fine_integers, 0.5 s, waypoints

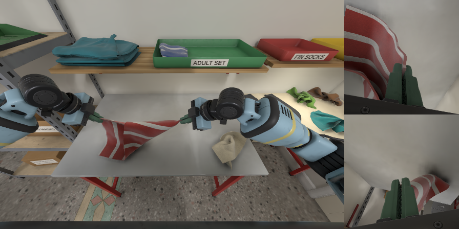R 525 -48 929, 34 57 -75, -91 -1 -42, 3. L 528 313 932, 34 -17 -92, 94 0 35, 3. Base. Head 0 46. Camera 199 0 1300, 70 0 -72, 0 -100 0
52460,-4828,92866,-18328,15816,1620,303,52777,31254,93224,19830,19313,1827,273,0,0,0,16,7988

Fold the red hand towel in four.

56909,-4768,89140,-18310,15828,1601,599,57195,31350,89539,19822,19331,1760,191,-13,-8,1,16,7999
